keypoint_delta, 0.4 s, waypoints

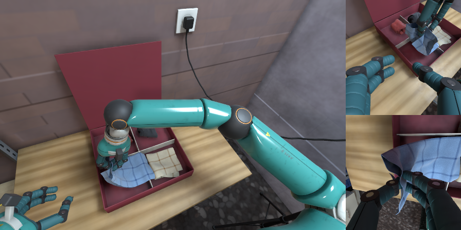R -157 537 235, -24 96 -12, 84 27 47, 0, tips 0 -5 147, 12 5 148, -12 5 148. L -252 487 120, 22 67 71, 96 0 -29, 30, tips 0 24 146, 12 -23 147, -12 -23 147. Base. Camera 1447, 6 75 65, 100 -8 0

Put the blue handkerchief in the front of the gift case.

R475545479471485487469490487t500517492i500486493m500487494 L500500500504500499496500501t500499500i500501500m500500500 B500500500
